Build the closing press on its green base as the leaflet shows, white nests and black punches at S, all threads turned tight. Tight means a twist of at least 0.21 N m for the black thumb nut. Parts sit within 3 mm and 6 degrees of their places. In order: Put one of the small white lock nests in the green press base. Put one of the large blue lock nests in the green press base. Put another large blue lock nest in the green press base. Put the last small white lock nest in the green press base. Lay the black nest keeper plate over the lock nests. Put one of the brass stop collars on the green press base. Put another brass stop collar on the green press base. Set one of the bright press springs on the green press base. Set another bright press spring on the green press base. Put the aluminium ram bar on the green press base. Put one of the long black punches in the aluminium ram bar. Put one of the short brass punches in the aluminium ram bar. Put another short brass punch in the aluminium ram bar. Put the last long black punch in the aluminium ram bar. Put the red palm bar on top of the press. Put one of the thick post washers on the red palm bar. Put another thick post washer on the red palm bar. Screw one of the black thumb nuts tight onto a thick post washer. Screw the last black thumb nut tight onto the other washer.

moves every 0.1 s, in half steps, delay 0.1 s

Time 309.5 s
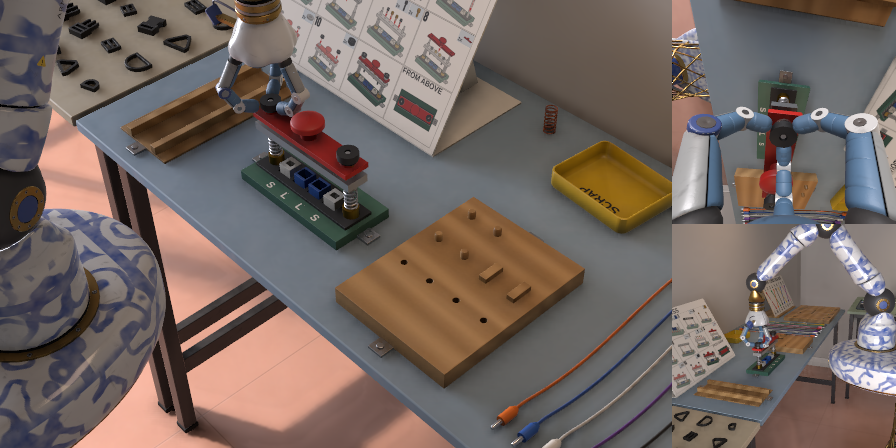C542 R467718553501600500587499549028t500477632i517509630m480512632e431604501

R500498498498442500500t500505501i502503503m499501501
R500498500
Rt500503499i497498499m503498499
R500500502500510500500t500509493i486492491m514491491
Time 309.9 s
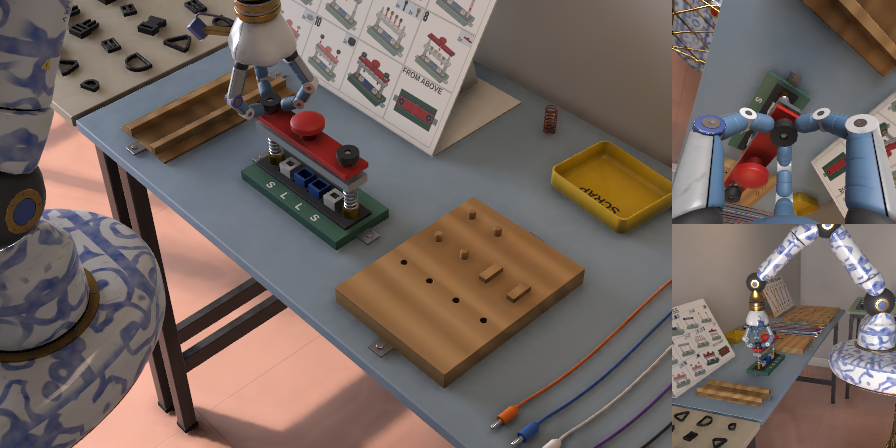C542 R467718553501600499571500570028t500480633i519511632m479512632e433604500

R500500502500540500500t500516488i478487482m522487483
R500500502502566500500t500518486i478487480m523486480
R500498500502552500500t500517488i479489483m522487482
Rt500516490i480492485m520485484
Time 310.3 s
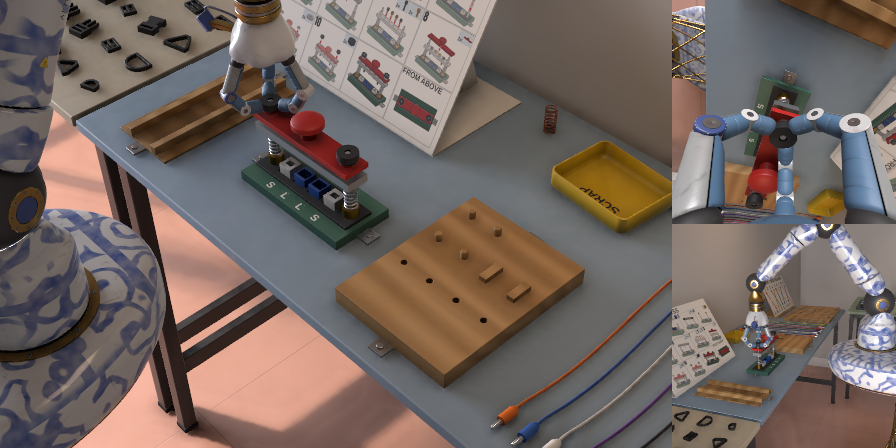C542 R467718553501600499590500543021t500482630i516505630m484513630e431604501

Rt500512493i483496489m515486488
Rt500510494i485498491m512487491
Ri483497489m513486489
Rt500512492i482497488m514485487
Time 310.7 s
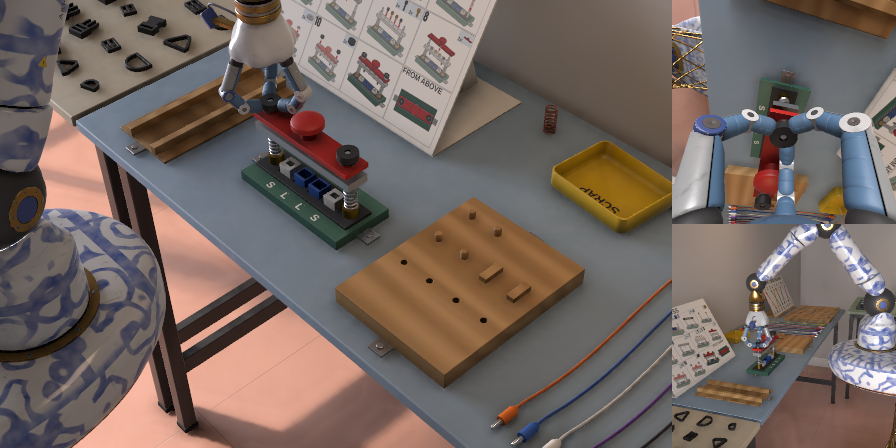C542 R467718553501600499591500542021t500482631i516505630m484513631e431604501

R500498500500512500500
R500498500500534500500t500511493i482497489m514485488
R500498500500550500500
R500498500500556500500i483498489m513484488
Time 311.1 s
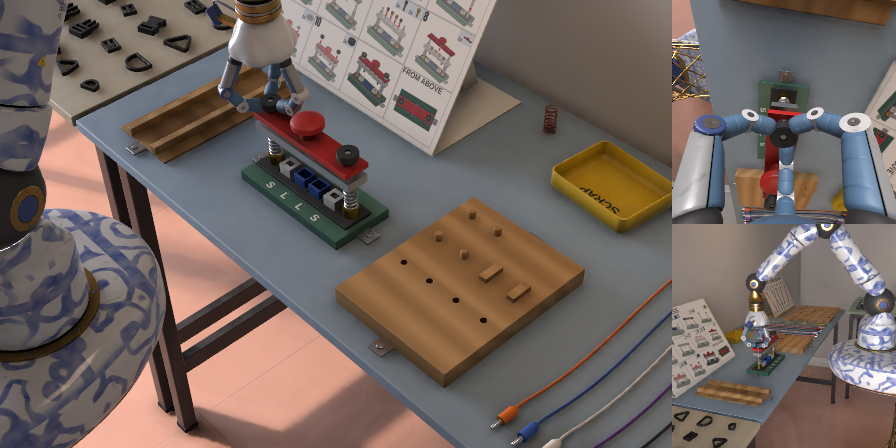C542 R467718553501600499596500528021t500482631i516505630m483513631e430604502

R500498498502556500500
R500498498502556500500
R498498498500556500500t500510494i482500490m511483489
R498498498500556498500
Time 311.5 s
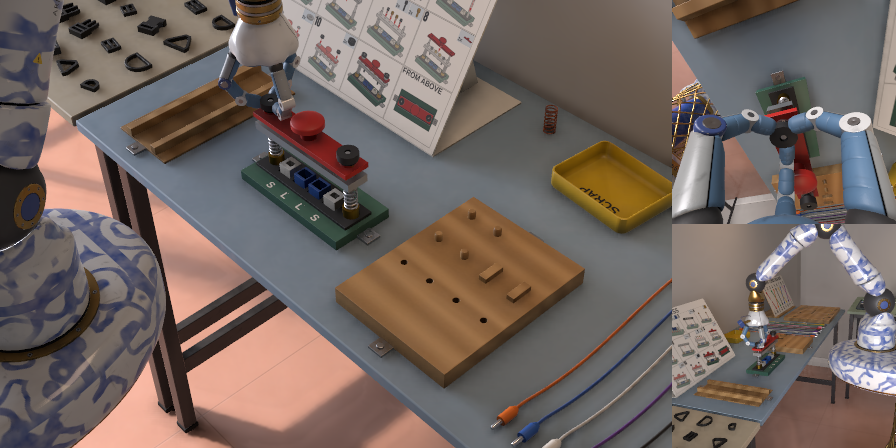C542 R467718554500600499599500483021t500482631i516504630m484514631e428604504

R498498498500548498500
R498498498502534500500
R498498498502524500500i481503489m510481488
R500498498500490500500
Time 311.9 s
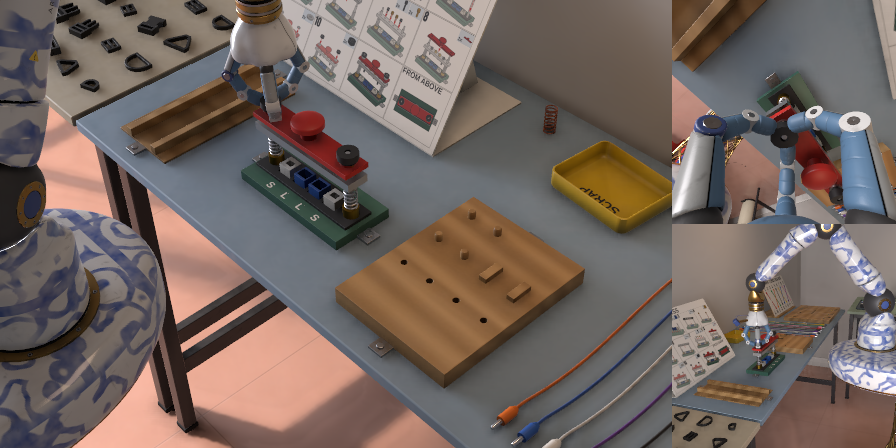C542 R467718554500600499591499460021t500483631i517503630m484514631e426605504

hold
Ri481504489m509480488
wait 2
Rt500505497i490501495m507491494
Rt500500501i500499500m501500500
